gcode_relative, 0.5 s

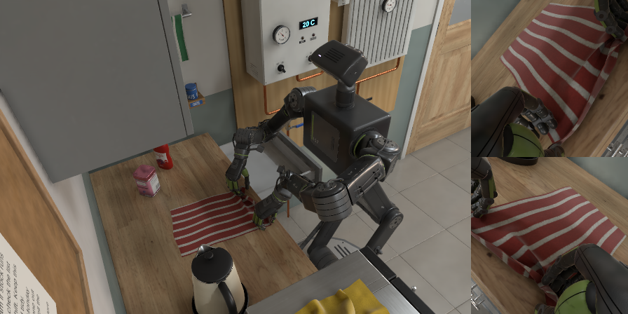R 377 -153 935, -14 21 -97, 94 34 -6, 23, tips 15 28 124, 21 67 126, 4 66 125, -12 62 121, -28 67 109. L 377 42 930, -6 3 -100, -94 33 7, 23, tips 15 -28 124, 21 -66 125, 4 -66 125, -12 -63 122, -28 -66 109. Base. Camera 802 875 2002, -29 -73 -62, -90 43 -9

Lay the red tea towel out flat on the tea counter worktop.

T1 G91 G1 X-3.1 Y-1.2 Z-0.1 A0.0 B0.0 C0.0 S38.8
T1 M100 (thumb) -0.4 -6.1 0.1
T1 M100 (index) 0.1 5.9 0.1
T1 M100 (middle) 0.1 7.4 0.1
T1 M100 (ring) 0.2 9.1 0.0
T1 M100 (little) 0.5 9.0 -0.3
T2 G91 G1 X-4.6 Y0.1 Z-0.3 A0.0 B0.0 C0.0 S39.6
T2 M100 (thumb) 0.2 6.5 0.2
T2 M100 (index) 0.0 -7.2 0.0
T2 M100 (middle) 0.1 -7.1 0.3
T2 M100 (ring) 0.0 -9.3 0.0
T2 M100 (little) 0.5 -10.2 -0.2
